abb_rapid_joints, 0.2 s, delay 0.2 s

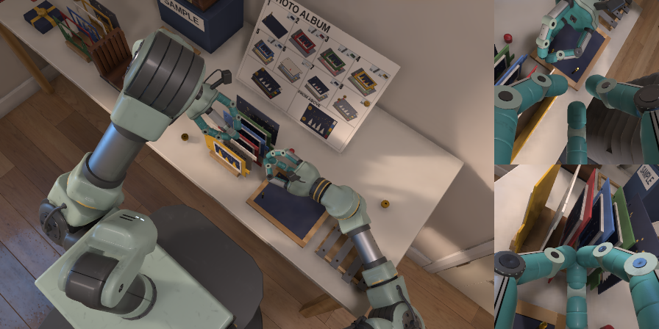R joints 58 35 -71 102 -70 39 -158, 470 62 895, -1 97 -24, 100 1 0, 0, tips 0 -9 143, 7 4 143, -6 4 143. L joints 145 -16 143 127 44 104 140, 409 140 1035, 17 -72 -67, -38 -67 63, 19, tips 0 18 147, 15 -9 147, -15 -9 147. Torso joints 280. Base. Camera 84 -161 1802, 33 26 -91, 65 -76 2
T_ROB_R: MoveAbsJ [58.2,34.6,-71.5,102.3,-69.8,38.7,-157.9], vmax, fine, tool0;
T_ROB_R: g_MoveTo 0.2;
T_ROB_R: Set_thumb [0.0,-9.0,143.2];
T_ROB_R: Set_index [6.8,4.1,142.6];
T_ROB_R: Set_middle [-6.4,3.8,143.0];
T_ROB_L: MoveAbsJ [145.4,-16.2,142.8,127.2,44.1,103.5,139.6], vmax, fine, tool0;
T_ROB_L: g_MoveTo 19.3;
T_ROB_L: Set_thumb [0.0,17.7,146.8];
T_ROB_L: Set_index [15.4,-8.8,146.6];
T_ROB_L: Set_middle [-15.3,-8.7,146.7];
Set_torso [279.8];
Set_base [0.0,0.0,0.0];

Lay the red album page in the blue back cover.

T_ROB_R: MoveAbsJ [58.5,32.9,-72.5,101.4,-70.4,37.4,-157.1], vmax, fine, tool0;
T_ROB_R: g_MoveTo 13.5;
T_ROB_R: Set_thumb [0.0,-15.0,147.2];
T_ROB_R: Set_index [12.8,7.1,146.6];
T_ROB_R: Set_middle [-12.4,7.8,147.0];
T_ROB_L: g_MoveTo 19.7;
T_ROB_L: Set_thumb [0.0,17.8,146.9];
T_ROB_L: Set_index [15.6,-9.0,146.8];
T_ROB_L: Set_middle [-15.6,-9.0,146.8];
